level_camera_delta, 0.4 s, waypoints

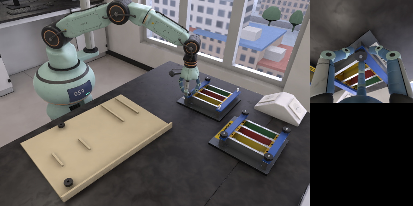R 167 653 1014, 0 100 0, 32 0 95, 40, tips 0 -28 147, 24 14 147, -24 14 147. Base. Camera 733, 0 58 82, 100 0 0

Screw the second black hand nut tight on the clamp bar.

R500500500500397500498t500503500i497498500m502499500 B500500500
